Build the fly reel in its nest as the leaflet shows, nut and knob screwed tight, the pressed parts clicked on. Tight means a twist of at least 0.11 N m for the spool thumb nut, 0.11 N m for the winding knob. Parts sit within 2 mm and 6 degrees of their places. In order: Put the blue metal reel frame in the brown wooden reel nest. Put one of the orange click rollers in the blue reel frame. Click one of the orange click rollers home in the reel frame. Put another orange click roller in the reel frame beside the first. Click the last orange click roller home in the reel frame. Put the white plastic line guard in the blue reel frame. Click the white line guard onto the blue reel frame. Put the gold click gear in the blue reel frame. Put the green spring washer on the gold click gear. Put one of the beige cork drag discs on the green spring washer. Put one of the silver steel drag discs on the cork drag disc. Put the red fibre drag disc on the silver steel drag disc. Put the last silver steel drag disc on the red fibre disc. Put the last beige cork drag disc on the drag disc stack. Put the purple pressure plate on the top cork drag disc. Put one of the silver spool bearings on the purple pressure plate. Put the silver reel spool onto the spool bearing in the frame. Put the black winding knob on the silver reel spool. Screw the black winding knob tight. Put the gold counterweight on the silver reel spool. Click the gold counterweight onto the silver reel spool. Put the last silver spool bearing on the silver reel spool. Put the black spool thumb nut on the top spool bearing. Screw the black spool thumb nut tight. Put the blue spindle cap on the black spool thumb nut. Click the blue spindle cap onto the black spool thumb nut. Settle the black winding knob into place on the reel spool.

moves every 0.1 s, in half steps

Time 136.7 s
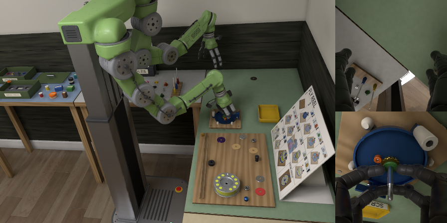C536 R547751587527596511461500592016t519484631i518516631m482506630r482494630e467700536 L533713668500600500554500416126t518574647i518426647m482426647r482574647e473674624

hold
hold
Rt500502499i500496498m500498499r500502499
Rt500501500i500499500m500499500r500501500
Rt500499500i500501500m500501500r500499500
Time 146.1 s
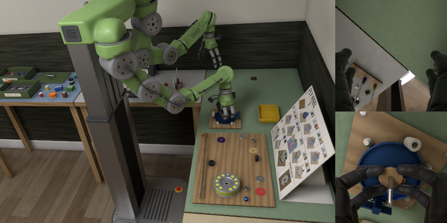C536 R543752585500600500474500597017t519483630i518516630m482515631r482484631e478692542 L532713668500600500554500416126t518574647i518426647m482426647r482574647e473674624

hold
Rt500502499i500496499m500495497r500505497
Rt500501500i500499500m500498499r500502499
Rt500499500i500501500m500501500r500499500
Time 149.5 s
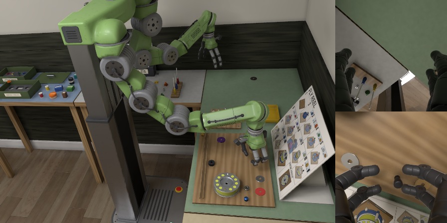C536 R560747495500600501467499594033t519476630i518524631m482524631r482476631e484692506 L532713668500600500554500416126t518574647i518426647m482426647r482574647e473674624

R513510413499498498500
R511510427
R510508440497498499500
R505504465
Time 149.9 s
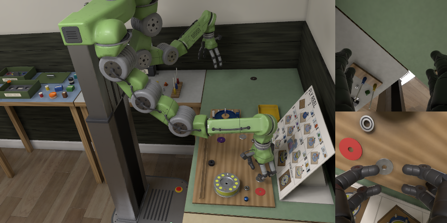C536 R563749479500600501466499594033t519476630i518524631m482524631r482476631e489688499 L532713668500600500554500416126t518574647i518426647m482426647r482574647e473674624

hold
hold
R498496501
hold
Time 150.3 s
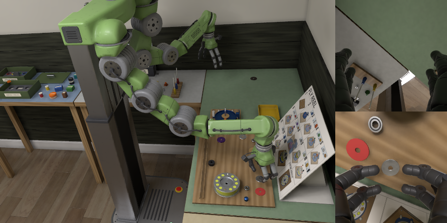C536 R564749478500600500465500594033t519476630i518524631m482524631r482476631e489688499 L532713668500600500554500416126t518574647i518426647m482426647r482574647e473674624

hold
R498500501
hold
hold
R498498501
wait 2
R493510498
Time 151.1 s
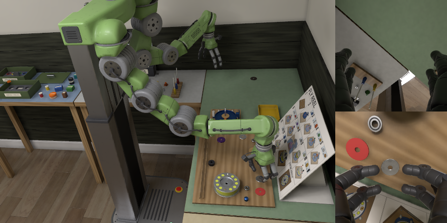C536 R564749478500600500465500594033t519476630i518524631m482524631r482476631e489688499 L532713668500600500554500416126t518574647i518426647m482426647r482574647e473674624

R491522497
R491528497
R494526496
R495522497
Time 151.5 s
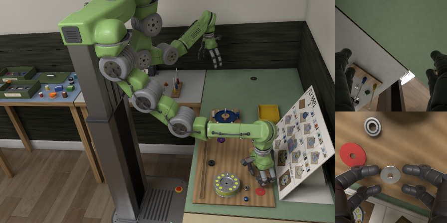C536 R563755477500600500465500594033t519476630i518524631m482524631r482476631e488689499 L532713668500600500554500416126t518574647i518426647m482426647r482574647e473674624

R497514499
R498506501
hold
hold
Rt500504500i500497500m500497500r500503500
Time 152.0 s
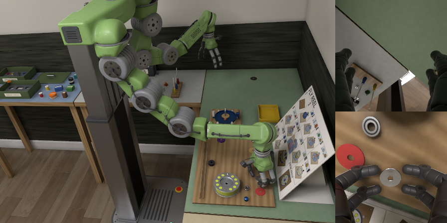C536 R563757477500600500466500594033t519476630i518524630m482524631r482476631e488689499 L532713668500600500554500416126t518574647i518426647m482426647r482574647e473674624

Rt500506500i500495500m500495500r500505500
Rm500495500r500505500
Ri500495500m500495500r500505500
Rt500502500i500495500m500495500r500505500
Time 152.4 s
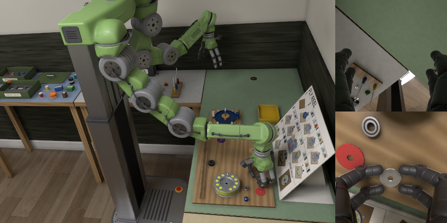C536 R563757477500600500466500594021t519482630i518519630m482518630r482481630e488689499 L532713668500600500554500416126t518574647i518426647m482426647r482574647e473674624

Ri500495500m500495500r500505500
Rt500502500i500495500m500495500r500505500
Rt500503500i500498500m500495500r500502500
Rt500504500i500501500m500500501r500500499
Rt500500499i500497498m500497498r500503498
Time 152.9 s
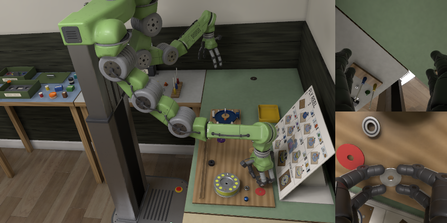C536 R563757477500600500465500594017t519484631i518516631m482515631r482484631e488689499 L532713668500600500554500416126t518574647i518426647m482426647r482574647e473674624

Rt500503497i500493496m500493496r500507496
Rt500505496i500489494m500489494r500511495
Ri500489495
hold
hold
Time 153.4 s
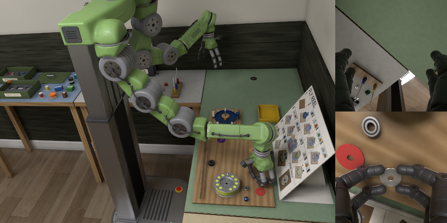C536 R563757477500600500465500594016t519484630i518516630m482514631r482484630e488689499 L532713668500600500554500416126t518574647i518426647m482426647r482574647e473674624

R497492499
R498482501m500489494
R497466509
R494458521
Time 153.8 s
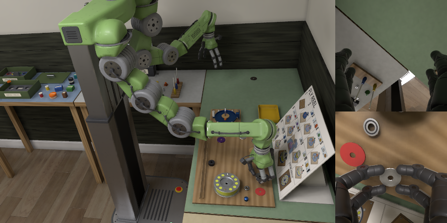C536 R562752478501600500466500594016t519483630i518516630m482514631r482483631e488690499 L533713668500600500554500416126t518574647i518426647m482426647r482574647e473674624

R489456550
R483462582501500502500
R478474600
R479482608501502502500
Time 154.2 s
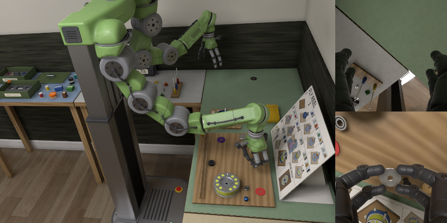C536 R560746492501600500466500594016t519483630i518516630m482514631r482483631e484693506 L532713668500600500554500416126t518574647i518426647m482426647r482574647e473674624

R478488611
R479488608
R478488606
R476488607
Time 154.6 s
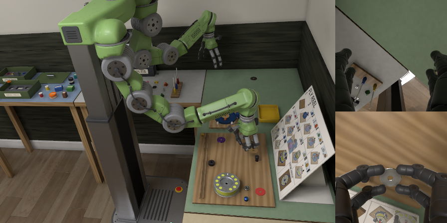C536 R555743518500600499466501594016t519483630i518515630m482514631r482483631e479695514 L532713668500600500554500416126t518574647i518426647m482426647r482574647e473674624

R477488609
R477488609
R479488608
R478488606
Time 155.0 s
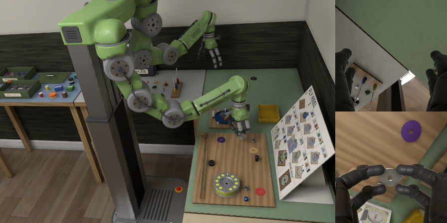C536 R551741541500600499466501594016t519483630i518515630m482514631r482483631e477696523 L532713668500600500554500416126t518574647i518426647m482426647r482574647e474674624

R478488606
R478486606
R476488607
R478488604
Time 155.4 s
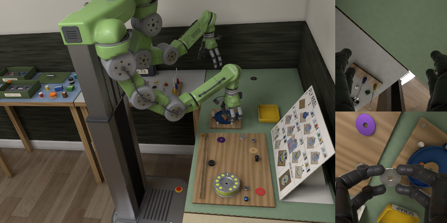C536 R546738564500600499466501594016t519483630i518515630m482514631r482483631e478694532 L532713668500600500554500416126t518574647i518426647m482426647r482574647e473674624

R479488595502502499500
R482488586
R484490573
R486490559
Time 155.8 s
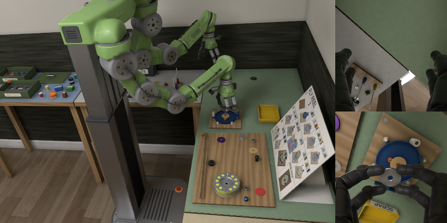C536 R543737580500600499467501595016t519483630i518515630m482514631r482483631e479691541 L532713668500600500554500416126t518574647i518426647m482426647r482574647e473674624

R490494535
hold
hold
hold
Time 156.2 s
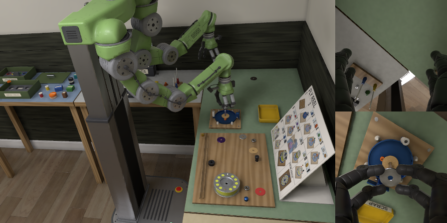C536 R542736585500600500467500595016t519483630i518515630m482514631r482483631e479690543 L532713668500600500554500416126t518574647i518426647m482426647r482574647e473674624

hold
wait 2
R497498497
hold
hold
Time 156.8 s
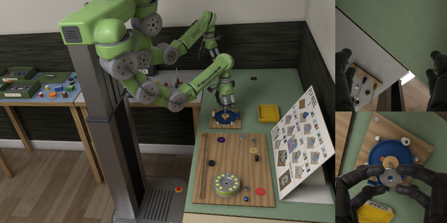C536 R542736584500600500467500594016t519483630i518515630m482514631r482483631e479690543 L532713668500600500554500416126t518574647i518426647m482426647r482574647e473674624

hold
R500508500
R501518502
R500522500
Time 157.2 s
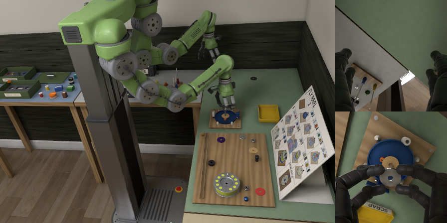C536 R543739585500600500467500595016t519483630i518515630m482514631r482483631e479690543 L532713668500600500554500416126t518574647i518426647m482426647r482574647e473674624

R499522498
R497522499
R497526499
R497536499
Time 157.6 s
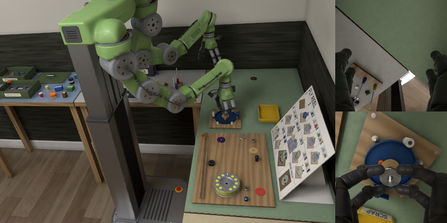C536 R543744585500600500467500595016t519483630i518515630m482514631r482483631e479691542 L532713668500600500554500416126t518574647i518426647m482426647r482574647e473674624

R497542499
R497538499
R497528499
R497514499
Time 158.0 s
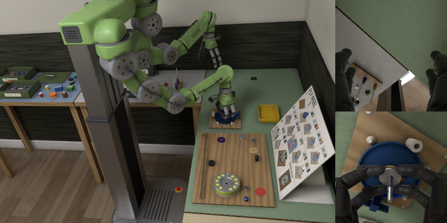C536 R543752585500600500467500595016t519483630i518515630m482514631r482483631e478692542 L533713668500600500554500416126t518574647i518426647m482426647r482574647e473674624

hold
hold
hold
Rt500504498i500493497m500493496r500509496
Rt500501499i500498499m500498499r500503499
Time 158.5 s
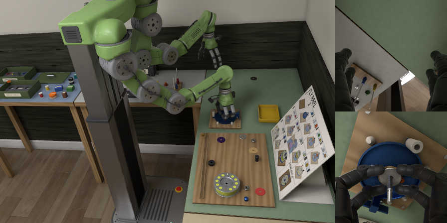C536 R543752585500600500467500594016t519483630i518515630m482514631r482483631e478692542 L532713668500600500554500416126t518574647i518426647m482426647r482574647e473674624

Rt500499500i500501500m500501500r500499500
Rt500498500i500502500m500502500r500498500
Rt500497500i500503500m500503500r500497500
Rt500497500i500503500m500503500r500496500
